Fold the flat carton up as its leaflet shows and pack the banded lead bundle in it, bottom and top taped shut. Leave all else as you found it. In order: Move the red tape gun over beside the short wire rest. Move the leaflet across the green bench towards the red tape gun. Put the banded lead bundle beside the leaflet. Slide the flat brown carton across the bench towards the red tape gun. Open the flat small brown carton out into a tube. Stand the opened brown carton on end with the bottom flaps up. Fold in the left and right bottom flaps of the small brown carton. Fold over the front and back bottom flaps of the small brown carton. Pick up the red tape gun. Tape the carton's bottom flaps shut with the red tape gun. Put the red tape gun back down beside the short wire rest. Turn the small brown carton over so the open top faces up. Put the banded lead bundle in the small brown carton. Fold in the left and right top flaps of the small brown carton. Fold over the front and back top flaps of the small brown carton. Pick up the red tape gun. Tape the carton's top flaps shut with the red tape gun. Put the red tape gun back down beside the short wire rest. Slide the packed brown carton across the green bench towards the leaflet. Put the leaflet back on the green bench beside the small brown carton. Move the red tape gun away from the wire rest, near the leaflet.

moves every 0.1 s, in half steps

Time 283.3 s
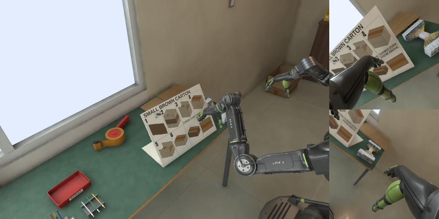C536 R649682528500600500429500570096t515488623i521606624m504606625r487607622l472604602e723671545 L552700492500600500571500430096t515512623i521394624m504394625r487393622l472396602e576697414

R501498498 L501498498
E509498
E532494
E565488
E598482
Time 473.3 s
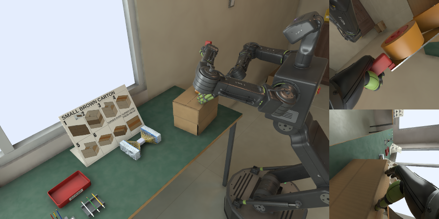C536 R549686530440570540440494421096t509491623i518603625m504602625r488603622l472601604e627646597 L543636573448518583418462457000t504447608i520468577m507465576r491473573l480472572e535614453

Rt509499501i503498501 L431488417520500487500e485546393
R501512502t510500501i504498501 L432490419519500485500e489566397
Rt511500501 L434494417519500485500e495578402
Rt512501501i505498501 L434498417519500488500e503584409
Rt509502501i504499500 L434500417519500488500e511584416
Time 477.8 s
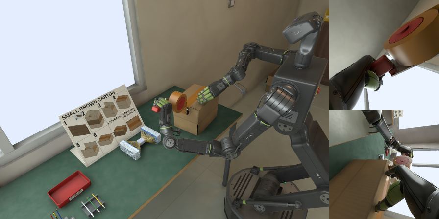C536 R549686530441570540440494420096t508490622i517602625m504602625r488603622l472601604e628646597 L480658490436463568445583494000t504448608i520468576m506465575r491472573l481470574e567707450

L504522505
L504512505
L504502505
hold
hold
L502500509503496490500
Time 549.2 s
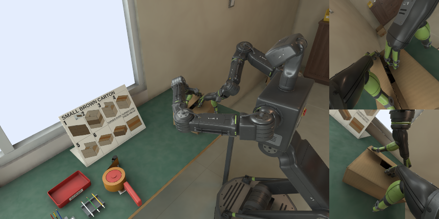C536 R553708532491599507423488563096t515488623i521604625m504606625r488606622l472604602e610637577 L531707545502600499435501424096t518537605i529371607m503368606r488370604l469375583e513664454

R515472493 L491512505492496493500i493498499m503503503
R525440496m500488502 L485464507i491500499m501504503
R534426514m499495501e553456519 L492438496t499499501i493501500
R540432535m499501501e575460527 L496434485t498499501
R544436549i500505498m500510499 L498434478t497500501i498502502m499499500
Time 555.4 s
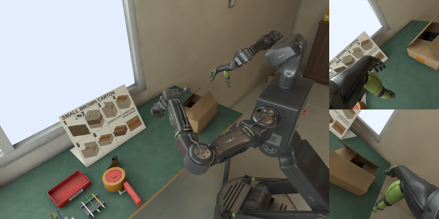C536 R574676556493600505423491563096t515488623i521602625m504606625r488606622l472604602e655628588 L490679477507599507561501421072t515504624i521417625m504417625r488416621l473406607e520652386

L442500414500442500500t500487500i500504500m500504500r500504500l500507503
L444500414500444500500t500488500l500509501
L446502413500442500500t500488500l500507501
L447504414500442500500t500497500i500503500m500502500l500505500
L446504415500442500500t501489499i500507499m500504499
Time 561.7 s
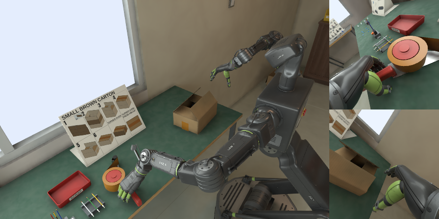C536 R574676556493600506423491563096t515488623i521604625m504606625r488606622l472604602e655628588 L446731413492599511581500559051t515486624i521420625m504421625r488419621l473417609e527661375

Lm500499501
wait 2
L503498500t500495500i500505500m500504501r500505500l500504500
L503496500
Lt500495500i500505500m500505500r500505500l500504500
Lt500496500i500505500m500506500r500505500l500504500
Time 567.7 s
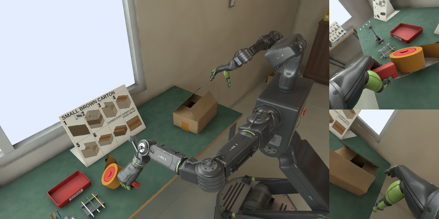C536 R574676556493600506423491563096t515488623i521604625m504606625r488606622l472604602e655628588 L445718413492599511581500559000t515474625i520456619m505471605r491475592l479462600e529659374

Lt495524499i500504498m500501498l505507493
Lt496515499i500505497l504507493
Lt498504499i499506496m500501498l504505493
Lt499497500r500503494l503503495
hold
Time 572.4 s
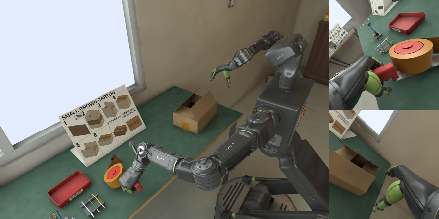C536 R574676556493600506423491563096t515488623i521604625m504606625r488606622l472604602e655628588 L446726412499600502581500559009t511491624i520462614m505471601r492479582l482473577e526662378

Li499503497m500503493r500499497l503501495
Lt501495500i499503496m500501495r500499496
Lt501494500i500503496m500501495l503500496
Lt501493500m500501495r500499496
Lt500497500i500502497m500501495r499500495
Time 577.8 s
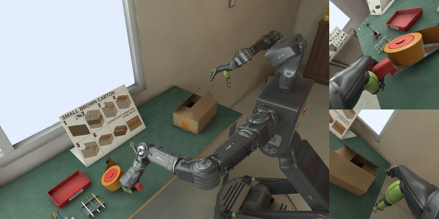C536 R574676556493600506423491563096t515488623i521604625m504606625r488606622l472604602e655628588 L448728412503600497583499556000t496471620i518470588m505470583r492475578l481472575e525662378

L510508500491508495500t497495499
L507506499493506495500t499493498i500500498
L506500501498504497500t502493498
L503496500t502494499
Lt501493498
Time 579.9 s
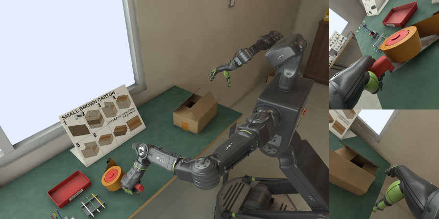C536 R574676556493600506423491563096t515488623i521604625m504606625r488606622l472604602e655628588 L449730411506600493586499552000t491467618i519469580m506469578r492473575l481472573e525663379

Lt500496498i500499496
Lt500497499m500501495
hold
hold
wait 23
Lt506490502i500499497m500499496r500499496l502499497
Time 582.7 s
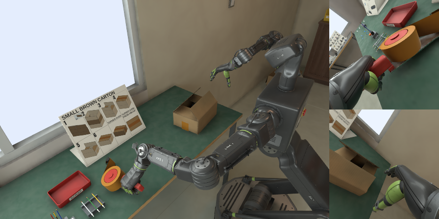C536 R574676556493600506423491563096t515488623i521604625m504606625r488606622l472604602e655628588 L449730411506600493586498552000t491465617i519468578m506469577r492473574l481472573e525663379

Lt507486500i500499496l503500495
hold
Lt502489498l502500495
Lt500491498
Lt499492498
Ll502500496
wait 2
Lt500495499i501500498m500500498r499499497l502499497
Lt497507500i500500495m500501493r499500494l502500495
hold
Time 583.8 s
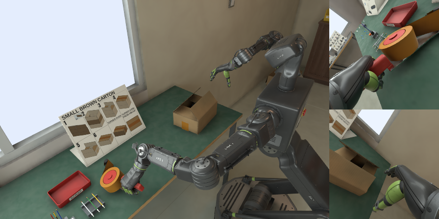C536 R574676556493600506423491563096t515488623i521604625m504606625r488606622l472604602e655628588 L449730411507600493586498552000t494465620i520466578m506466577r492472574l481471573e525663379

Lt498505500
Lt500500499
Lt499504500
Lt498505500
Ll502500495
hold
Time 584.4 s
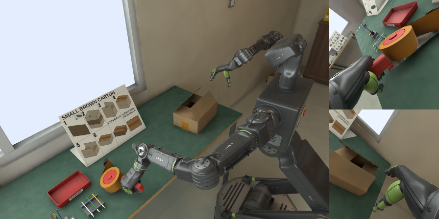C536 R574676556493600506423491563096t515488623i521604625m504606625r488606622l472604602e655628588 L449730411506600493585498552000t490474620i519467578m506467576r492473573l481471572e525663379

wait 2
Lt499505500m500500495r499499496l502499497
Lt503489500i500500495m500500494r499500495l502500495
Lt506479498
Lt508475495
Lt510473490
Lt510474488
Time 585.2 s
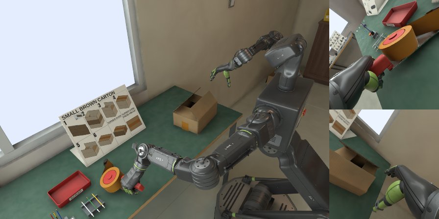C536 R574676556493600506423491563096t515488623i521604625m504606625r488606622l472604602e655628588 L449730411507599492586498552000t496459617i519466577m506467576r492472573l481471572e525663379

Lt510475486
Lt510477485
Lt510478484
Lt510479485m499502495
Lt508481487
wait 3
L501492502
hold
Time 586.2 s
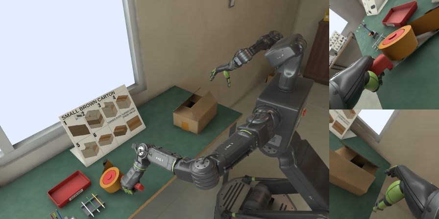C536 R574676556493600506423491563096t515488623i521604625m504606625r488606622l472604602e655628588 L449730411507599492585498552000t503448608i519466577m506466576r492472573l481471572e524663379

hold
hold
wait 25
R505498506504496499500t500507502i500495501m500495500r500495500l500497502 L503446500
R506496511509492498500 L503400500
R508496514510490500500l500497502 L504380502
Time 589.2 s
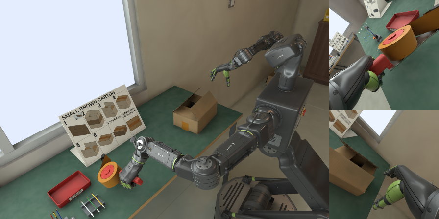C536 R574675558494599509420490559091t515493624i520596627m504602625r488602622l472602604e656628588 L449717411507599492585498552000t503448608i519466577m506466576r492472573l481471572e525661378

R510496513512488498500t500503500m500496500r500497500l500497502 L507382502
R507498512510488497500 L509384508500504503500
R506496513510490497500 L512386518498510504500
R508496514509490498500t500504501i501505499 L521394537498518504500
R510494513509490498500t500499500i501505498 L534404552495526504500
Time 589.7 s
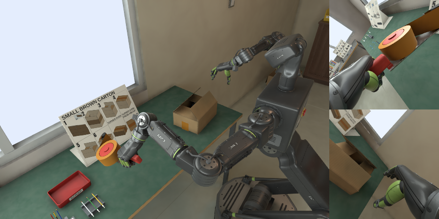C536 R576675562495598518414486550086t515497625i521597627m504599625r488600622l472599605e660630589 L452688417505599490590500543000t503448608i519466577m506465576r492472573l481471572e525657378

R510494513512490498500t500499500i500503498 L545420569494534505500
R507496512512488498500i500501499e506500498 L549434578494540505500e493484511
R507496512510488497500e513504500 L553440580494544505500
R508496514509490498500i500504498e517506499 L557442578494544505500
R508496514510490500500 L557444582494544505500
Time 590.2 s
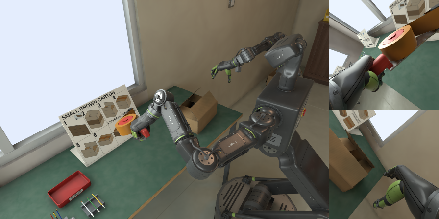C536 R577674565495596526410484540087t515495625i521595627m504599625r488600622l472599605e664631589 L464674435497598482599505510000t503448608i519466577m506465576r492472573l481471572e522654382

R507494512512490498500t500503501i500508498l500502499 L557442585494544505500e481484531
R507498512510490497500t500509501i500505499m500498500l500501499 L557442585494544505500e481478533
R507498512509490498500t501514502i501500500m500496500 L557444582497544505500
R508498514509490498500t501514501i500496501m500496500l500501499 L557446585497544505500
R510496513510490497500t500508500i500496501l500499501 L558448586498544507500
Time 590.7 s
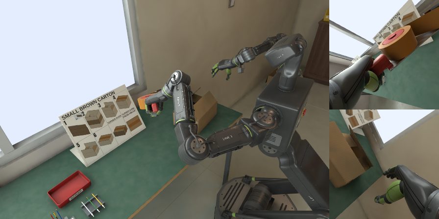C536 R578674569494593535406483530074t516508626i521597627m504596625r488600622l472600604e668633589 L478660458485596478594508468000t503448608i519466577m506465576r492472573l481471572e516648392

R509496511512488498500t499487498i500502498m500503500l501497502 L560448585498546507500
R509496511510488500500i500504498l501497502 L562448584498546507500
R510496513509490498500i500503499l500499500 L561452580499546508500e489470544
R507496512510490497500i500501500 L559454578500546510500
R507496512512490498500i500499500 L561454580500546510500
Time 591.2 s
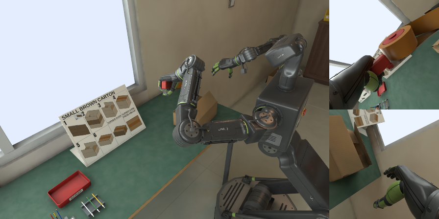C536 R579673573492589544403482517089t514495624i521599626m504598625r488600622l473596607e672635589 L495646483467593485568512428000t503448608i519466577m506465576r492472573l481471572e512641406

R507496512512490498500 L559456581500546510500
R506496513510490497500 L553456580500548513500
R507496512509490498500 L547460572501550514500
R507496512509490498500 L538462564502548519500
R506496511510488497500 L533464558503546523500
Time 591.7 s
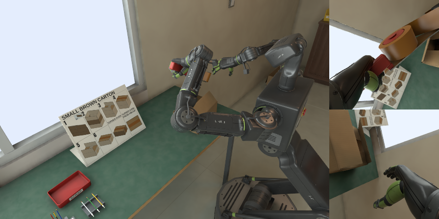C536 R581672577489585551402484506088t514495624i521598625m504598625r488600622l473595607e677638588 L506636504449586501527517405000t503448608i519466577m506465576r492472573l481471572e510636420

R506496511512488498500 L526464549504544525500
R506496511512490498500 L518466542503544526500
R506496511510490497500 L510470533505542529500e499506493
R506496511509490498500 L504474525505538529500
L500484510505522519500
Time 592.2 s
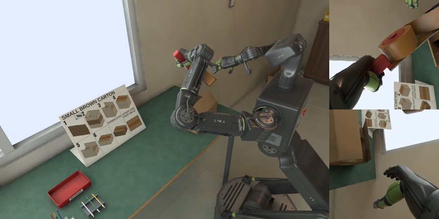C536 R582671581485580558401485495089t514495624i521598625m504598625r488600622l473595607e681641587 L509628515432570524486519403000t503448608i519466577m506465576r492472573l481471572e510637422

R503496500503498500500 L500492500504508505500
hold
hold
L503496498502500496500
L503496498
R503498500502498499500 L501492502504508505500
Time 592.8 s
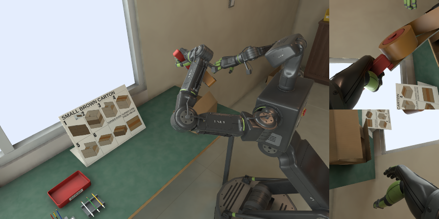C536 R582671581485580558401485494089t514495624i521598625m504598625r488600622l473595607e682641587 L509628516432568526483520403000t503448608i519466577m506465576r492472573l481471572e510637422

R507496505506494498500 L500482510505524519500
R507496509509490498500 L497476515505534529500
R506496511512490498500 L497476515506536533500
R504498512510490497500 L495476517507538535500
R506496511510490497500 L495476517506538533500
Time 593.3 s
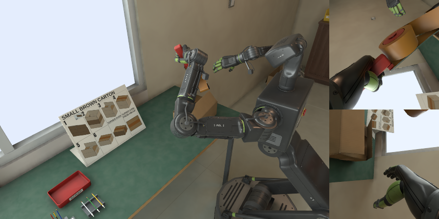C536 R583671585481575563402489484089t514495624i521598625m504598625r488600622l473595607e685644586 L507622522427545551448513415000t503448608i519466577m506465576r492472573l481471572e510642419

R507496512510490497500 L494474515506538533500
R506496511512488498500 L497476515506538533500
R506496511512488498500 L495478517505538535500
R507496512510490497500 L494476515505538535500
R506496511509492498500 L494478515505536532500
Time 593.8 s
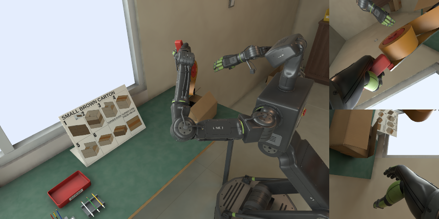C536 R584670588477570568404493474089t514495624i521598625m504598625r488600622l473595607e690647585 L506616527437522575423496436000t503448608i519466577m506465576r492472573l481471572e509647419

R505496509507492499500 L494480512506530526500
R504496505504494499500 L498486507502520516500
L501492502501508507500
hold
hold
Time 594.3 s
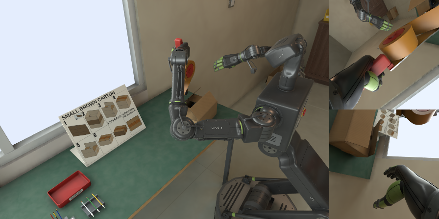C536 R584670590474567569405494470089t514495624i521598625m504598625r488600622l473595607e691648584 L505613529447511584416485449000t503448608i519466577m506465576r492472573l481471572e508649422

L500498497499500498500
hold
hold
L503496498
B500499500
B499492501
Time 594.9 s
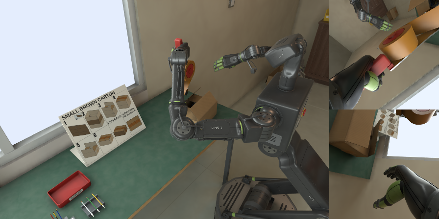C536 R584670590474567569405494470089t514495624i521598625m504598625r488600622l473595607e692648584 L505613530447512584415485449000t503448608i519466577m506465576r492472573l481471572e508649422

B496479501
B493465502
B492454503
B491449503
B491450503
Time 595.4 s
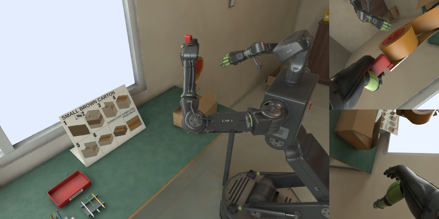C536 R598670603474567569405494470089t514495624i521598625m504598625r488600622l473595607e706649597 L520613542446512584416485448000t503448608i519466577m506465576r492472573l481471572e523649435

B492458503
B494468502
B497482501
L495498491 B502511500
B504523499
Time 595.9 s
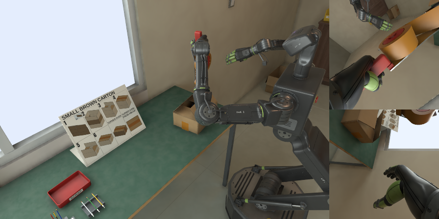C536 R609670613473568569405494469089t514495624i521598625m504598625r488600622l473595607e713648607 L531613551445512583416485447000t503448608i519466577m506465576r492472573l481471572e533650441

B503516498
hold
hold
hold
hold
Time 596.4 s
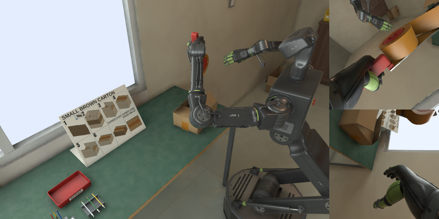C536 R605670609473568569405494469089t514495624i521598625m504598625r488599622l473595607e712649603 L527613548446512584416484448000t503448608i519466577m506465576r492472573l481471572e530649440

hold
R493496491
hold
hold
hold
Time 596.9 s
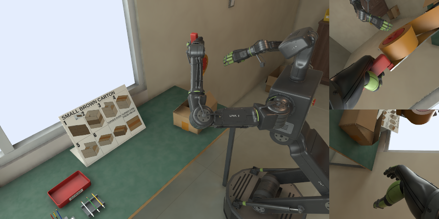C536 R603670608473567569405494469089t514495624i521598625m504598625r488599622l473595607e711648603 L525613547446512583416485448000t503448608i519466577m506465576r492472573l481471572e530649439

hold
hold
L499498496
hold
L500496497
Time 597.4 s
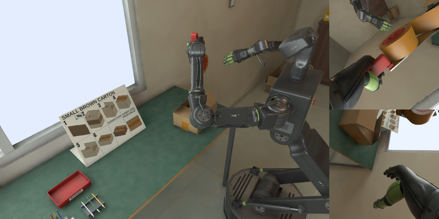C536 R604670608473567569405494469089t514495624i521598625m504598625r488599622l473595607e711648603 L525613547446512583416485448000t503448608i519466577m506465576r492472573l481471572e530649439

hold
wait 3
Le501492492
Le504480482
R499498496 L503496498e504480482
R480500468 L516504523492500503500e501484517
